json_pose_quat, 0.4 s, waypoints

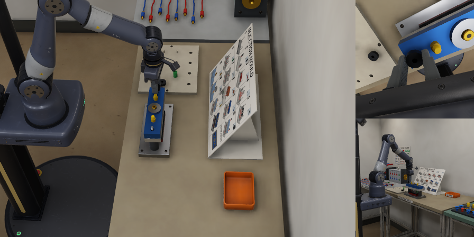R 467 69 147, 0 -1 -100, -12 -99 1, 27. Base. Camera 698 -1220 1523, -8 64 -77, 100 8 -4
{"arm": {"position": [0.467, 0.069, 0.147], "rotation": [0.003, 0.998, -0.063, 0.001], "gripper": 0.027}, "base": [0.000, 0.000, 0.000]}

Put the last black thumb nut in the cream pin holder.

{"arm": {"position": [0.455, 0.096, 0.183], "rotation": [0.004, 0.993, -0.117, 0.001], "gripper": 0.017}}
